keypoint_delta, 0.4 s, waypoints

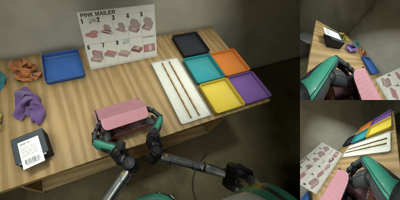R 75 748 406, -60 26 76, 80 9 60, 0, tips 16 40 124, 25 53 125, 6 53 125, -10 43 56, -22 42 51. L -112 755 322, -17 25 95, 97 -14 21, 0, tips 16 -40 125, 26 -53 126, 4 -53 124, -10 -43 56, -22 -42 51. Base. Camera 1654, 11 84 53, 99 -13 0

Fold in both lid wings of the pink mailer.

R502501504498504497498504497t500499500i500501500m500501500r500500500l501499501 L494502499503502500503502501t493470485i495514494m502512493r500500500l501501501 B500500500
